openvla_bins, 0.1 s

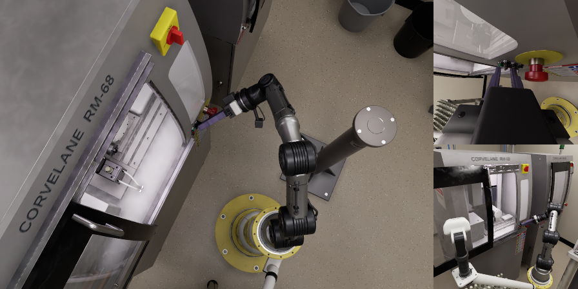R -40 -61 1222, -81 44 39, 25 -35 90, 22. Camera 1236, 1 -22 -98

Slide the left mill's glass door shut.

132 130 123 139 132 126 70
